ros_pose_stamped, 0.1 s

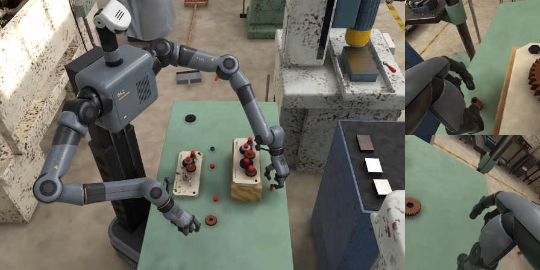R 509 -221 117, 0 0 -100, 99 12 0, 43, tips 17 6 120, 27 87 121, 6 44 75, -13 40 67. L 664 204 41, -19 -27 -95, -95 30 10, 14, tips 18 -25 107, 26 -68 109, 6 -44 75, -13 -40 67. Base. Camera 1051 -772 1358, -44 56 -70, 82 57 -5
right_pose: {position: {x: 0.5094, y: -0.2210, z: 0.1171}, orientation: {x: 0.663, y: 0.748, z: -0.001, w: 0.000}}
right_gripper: {position: 0.0427}
right_thumb: {thumb_x: 0.0165, thumb_y: 0.0061, thumb_z: 0.1196}
right_index: {index_x: 0.0273, index_y: 0.0868, index_z: 0.1211}
right_middle: {middle_x: 0.0056, middle_y: 0.0438, middle_z: 0.0748}
right_ring: {ring_x: -0.0131, ring_y: 0.0403, ring_z: 0.0665}
left_pose: {position: {x: 0.6640, y: 0.2041, z: 0.0415}, orientation: {x: 0.588, y: -0.792, z: 0.053, w: 0.157}}
left_gripper: {position: 0.0140}
left_thumb: {thumb_x: 0.0176, thumb_y: -0.0252, thumb_z: 0.1075}
left_index: {index_x: 0.0259, index_y: -0.0677, index_z: 0.1088}
left_middle: {middle_x: 0.0056, middle_y: -0.0438, middle_z: 0.0748}
left_ring: {ring_x: -0.0131, ring_y: -0.0402, ring_z: 0.0666}
base: {forward: 0.0000, left: 0.0000, turn_left: 0.000}

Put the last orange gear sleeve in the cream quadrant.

right_pose: {position: {x: 0.5095, y: -0.2212, z: 0.1168}, orientation: {x: 0.663, y: 0.748, z: -0.002, w: 0.000}}
right_gripper: {position: 0.0430}
right_thumb: {thumb_x: 0.0161, thumb_y: 0.0066, thumb_z: 0.1198}
right_index: {index_x: 0.0270, index_y: 0.0864, index_z: 0.1210}
right_middle: {middle_x: 0.0056, middle_y: 0.0438, middle_z: 0.0749}
right_ring: {ring_x: -0.0132, ring_y: 0.0402, ring_z: 0.0661}
left_pose: {position: {x: 0.6670, y: 0.2032, z: 0.0203}, orientation: {x: 0.580, y: -0.798, z: 0.052, w: 0.157}}
left_thumb: {thumb_x: 0.0176, thumb_y: -0.0249, thumb_z: 0.1083}
left_index: {index_x: 0.0260, index_y: -0.0672, index_z: 0.1087}
left_middle: {middle_x: 0.0056, middle_y: -0.0440, middle_z: 0.0741}
left_ring: {ring_x: -0.0133, ring_y: -0.0402, ring_z: 0.0661}
